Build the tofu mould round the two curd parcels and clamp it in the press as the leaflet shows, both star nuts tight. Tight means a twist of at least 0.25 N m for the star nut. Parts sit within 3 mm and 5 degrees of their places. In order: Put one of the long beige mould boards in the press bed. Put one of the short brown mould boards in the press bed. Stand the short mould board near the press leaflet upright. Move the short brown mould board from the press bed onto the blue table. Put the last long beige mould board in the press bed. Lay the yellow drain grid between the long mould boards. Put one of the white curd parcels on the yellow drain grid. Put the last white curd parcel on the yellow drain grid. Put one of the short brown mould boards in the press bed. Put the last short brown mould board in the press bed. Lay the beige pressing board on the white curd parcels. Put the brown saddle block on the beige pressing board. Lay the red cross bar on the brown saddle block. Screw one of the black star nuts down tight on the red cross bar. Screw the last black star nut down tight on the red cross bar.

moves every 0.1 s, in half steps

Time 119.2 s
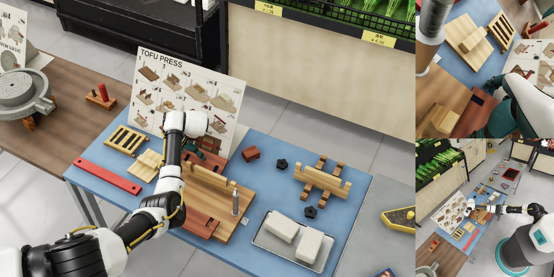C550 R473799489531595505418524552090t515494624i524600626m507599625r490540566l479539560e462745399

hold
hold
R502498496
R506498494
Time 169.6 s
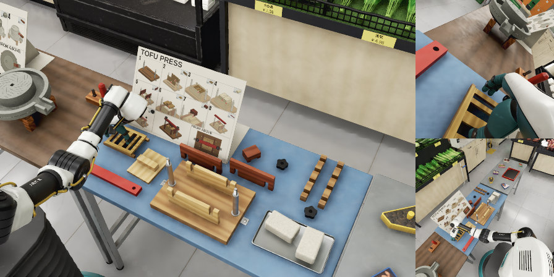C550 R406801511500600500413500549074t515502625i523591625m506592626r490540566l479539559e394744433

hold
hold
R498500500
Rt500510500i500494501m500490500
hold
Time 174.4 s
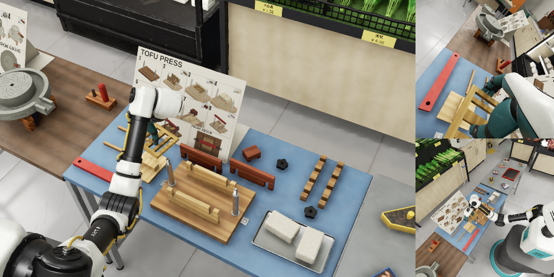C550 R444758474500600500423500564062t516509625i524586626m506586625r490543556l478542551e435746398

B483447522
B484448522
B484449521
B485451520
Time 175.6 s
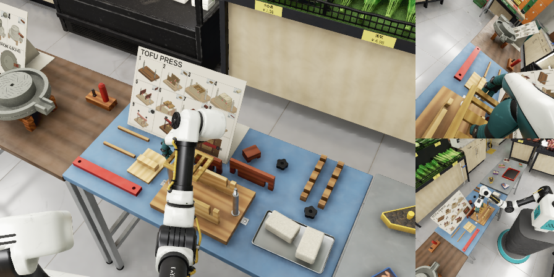C550 R470758451500600500414500551062t516509625i524586626m506586625r490543556l478542551e472746375

B495485507
B497490504
B499495502
hold
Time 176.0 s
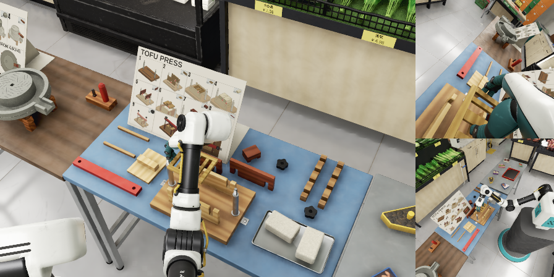C550 R473758449500600500413500550062t516509625i524586626m506586625r490543556l478542551e476746373

hold
hold
hold
R504508496496500502500t503530495
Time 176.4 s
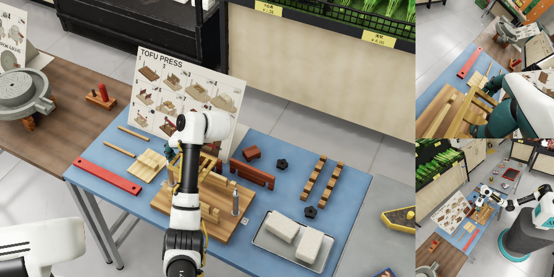C550 R472758449500600500413500550062t516509625i524586626m506586625r490543556l478542551e476746373

R508520494492500504500
R516540491488500507500
R521554487486498509500
R519560489486498507500
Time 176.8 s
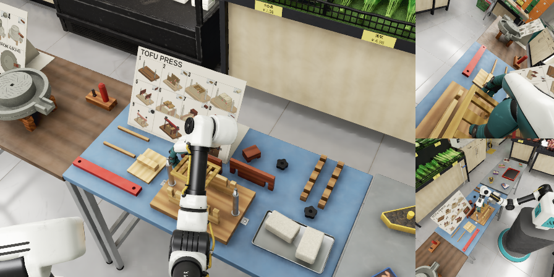C550 R475765447495600492413500549062t517509625i524586626m506585625r490543556l478542551e481747372

R514556493490500506500
R506544494
R502530496
R498514498500500500500
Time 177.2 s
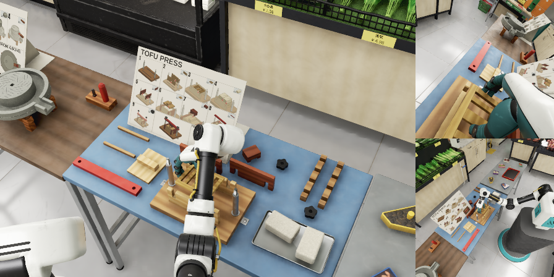C550 R477775446493599487413500549062t517509625i524586626m506585625r490543556l478542551e483749370

Rt500530495
hold
hold
R500506498502496498500
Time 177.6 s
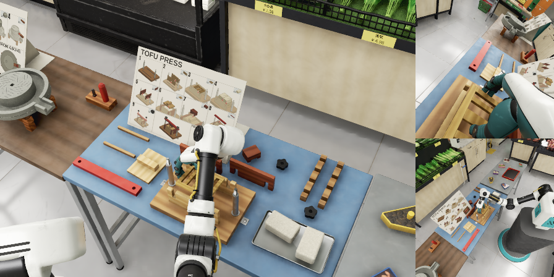C550 R477775446493599487413500549062t516509625i524586626m506585625r490543556l478542551e484749370

R502514498502494498500
R502520498
R500518500
R500516500
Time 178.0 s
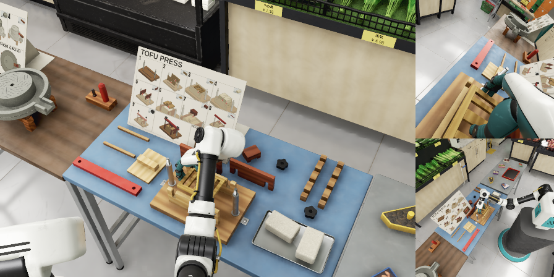C550 R478779446494599487412500547062t516509625i524586626m506585625r490543556l478542551e484749370

R502514502
R502512504502500498500
R502512504506500498500
R498518500510500494500
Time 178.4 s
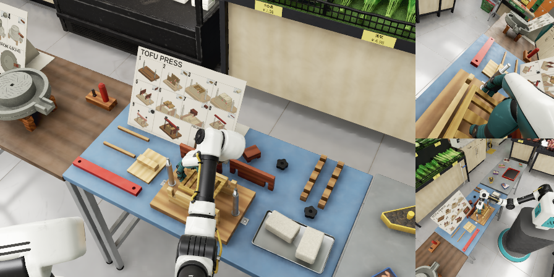C550 R479782447494599489412500547062t516509625i524586626m506585625r490543556l478542551e484750370

R494526494514500491500
R492536492516500491500
R494540494516500491500
R498544496
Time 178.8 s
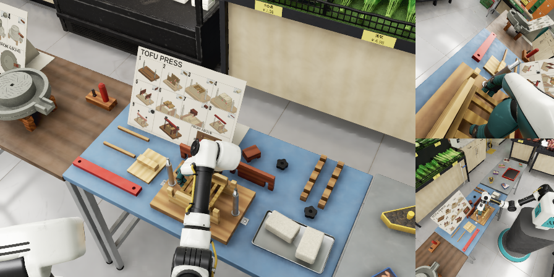C550 R478789447500600500412501547062t516509625i524586626m506585625r490543556l478542551e481756364

R500544498
R500538498
R498530496
R498516496
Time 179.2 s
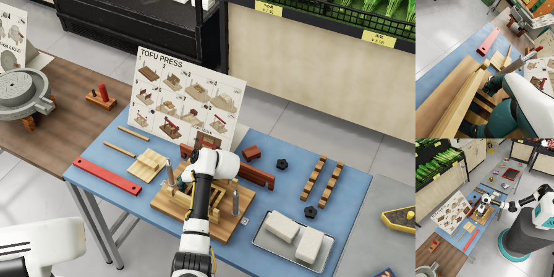C550 R478797446501600501412501547062t516509625i524586626m506585625r490543556l478542551e480757362

R498508498
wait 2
Rt500523497i500489499m499488498
Rt500508500i500496500m500496500
Rt500499500i500501500m500501500
Rt500497500i500503500m500503500
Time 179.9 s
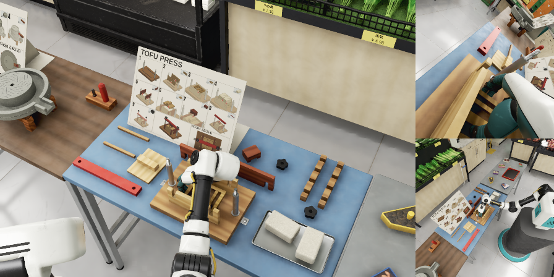C550 R478797446501600501412501547064t516507625i524586625m506586625r490543556l478542551e480757362

hold
hold
R498498498i500499500
R498480498
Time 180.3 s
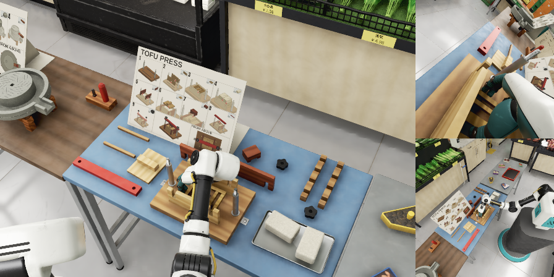C550 R478797446501600501412501547068t516505625i524588625m506588625r490543556l478542551e480758362

R498454500r500499502l500499501
R498422502r500498504l500498504
R504404504500502500500t499500500r500499503l500499503
R533414522500516500500r500499506l501499505
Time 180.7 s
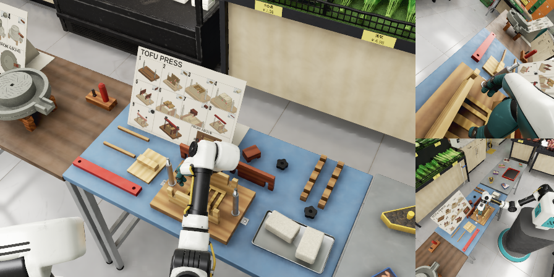C550 R478783447501600501412501547068t516505625i524587625m506588625r490541559l478540553e480755365

R566444537500532500500t499501500
R592474544500544500500r500500504l501500502
R602488545500552500500r500500502l500500502
R604494537500556500500r500500502
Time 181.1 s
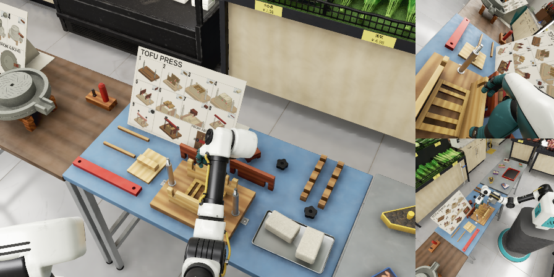C550 R496776455501600500429501571067t515506625i524587625m506588625r490541564l478540557e491750369

R601496525500558500500l500500502
R598500511502560500500
R592502498502560500500r500499501l501500501
R585502484502558498500
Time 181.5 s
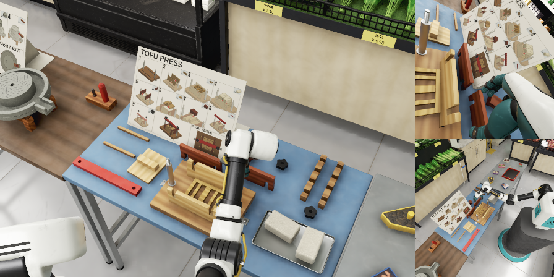C550 R517775459500600500465500594067t515506625i524587625m506588625r490541565l478540559e499750367

R579504470500558498500
R570508451500560500500l500499501
R563510437500560500500
R556514421500558500500
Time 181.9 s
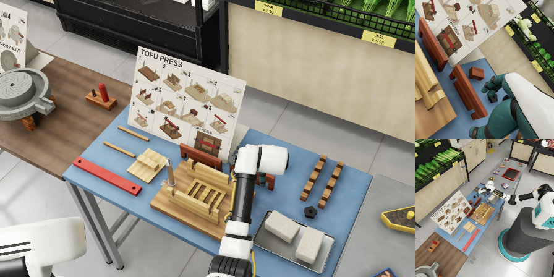C550 R531776451500600500502500600067t515506625i524587625m506588625r490540566l479539559e504757357

R550518410500558500500
R543522400500556500500
R535526396500552500500
R527534403498544500500
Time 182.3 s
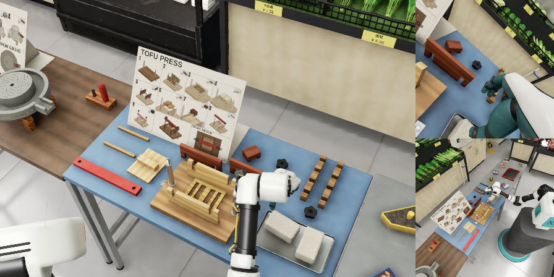C550 R542781430500600501545499589067t515506625i524587625m506588625r490540566l478539560e508767339

R518540419498534500500
R510540448498520500500
R503534476500510500500
R500522494
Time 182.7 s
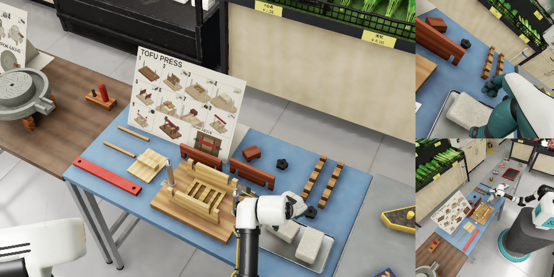C550 R545788418500600501560500580067t515506625i524587625m506588625r490540566l478539560e509771327

hold
hold
hold
R498482502498498500500
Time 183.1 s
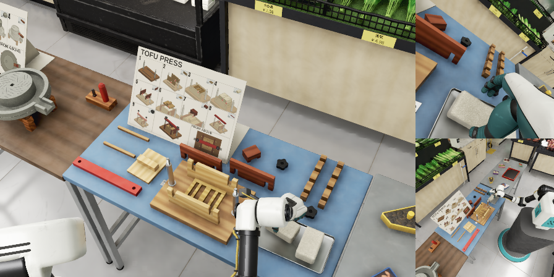C550 R545789418500600500560500580067t515506625i524587625m506588625r490540566l478539560e509771327

R495464512498496500500
R490456542500488498500
R479464571500478500500
R466474591500470500500
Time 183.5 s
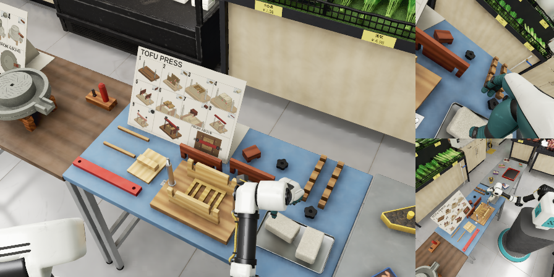C550 R542781428500600500551500586067t515506625i524587625m506588625r490540566l478539560e508768337

R452482594500466500500
R434488589502462500500
R420490580502460500500
R409492564500460498500
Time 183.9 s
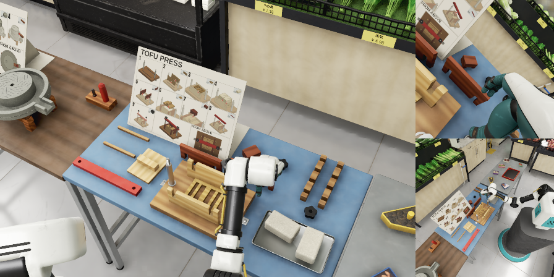C550 R529779446500600500526501597067t515506625i524587625m506588625r490540566l478539560e499762353

R402490549500462498500
R399492529502466500500
R403496516502470502500
R422498504500476500500
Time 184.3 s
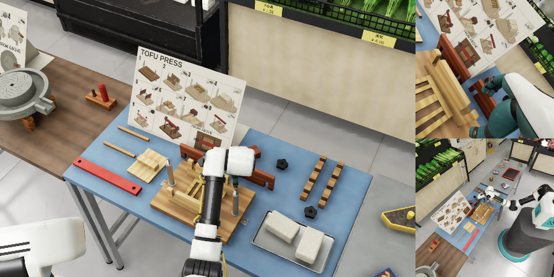C550 R509778452500600500502500600067t515506625i524587625m506588625r490540566l478539560e487760359

R442502501500484500500
R468514499500492500500
R488528497
R496532496
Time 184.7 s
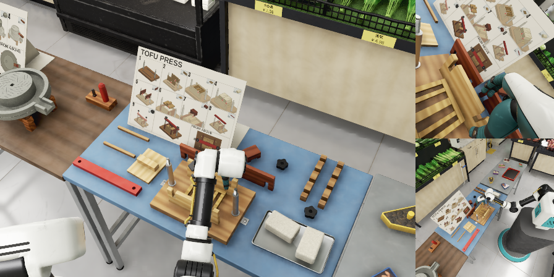C550 R503781452501600500496500600067t515506625i524587625m506588625r490540566l478539560e481760359

R496528494
R493518488
R491506484
R489502481
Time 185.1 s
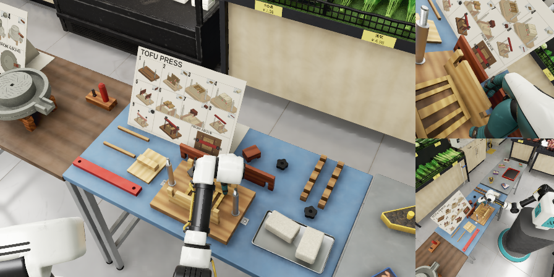C550 R502785450500600500496500600067t515506625i524587625m506588625r490540566l478539560e480762356

R491502484
R493500488
R494500492
hold
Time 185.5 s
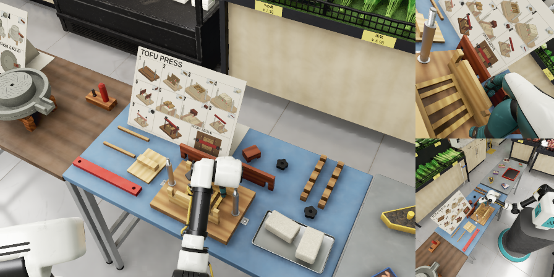C550 R501785448500600500497500600067t515506625i524587625m506588625r490540566l478539560e479764354

R496500498
hold
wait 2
R504496504t500494500i500507500m500506500
R508492510
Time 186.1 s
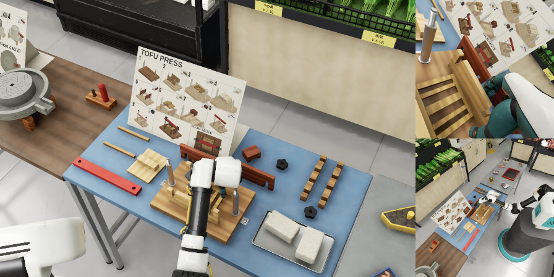C550 R500785448500600500496500600067t515506625i524587625m506588625r490540566l478539560e479764354

R508474510
R506454508
R512436505502502500500
R526434501500506500500
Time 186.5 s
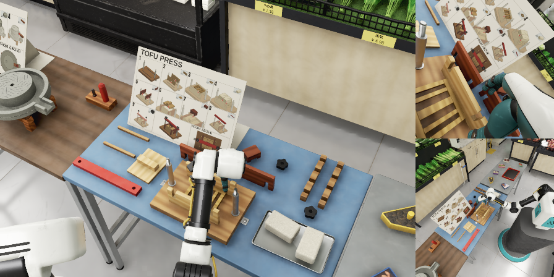C550 R502778450500600500497500600079t515500625i524594625m506594625r490540566l478539560e481761358

R564452499500520500500
R598476495500532500500
R617498477500540500500
R616506459500542500500
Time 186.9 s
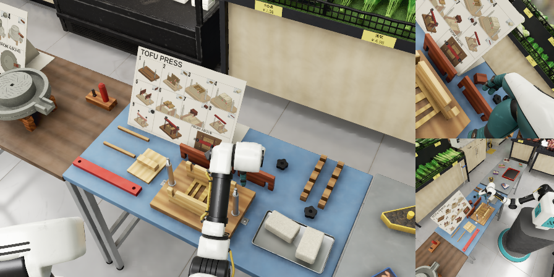C550 R518770449500600500513500599079t515500625i524594625m506594625r490540566l478539560e493759359

R603516435500544500500
R586522418500544500500
R566534405500540498500
R553544402500538498500
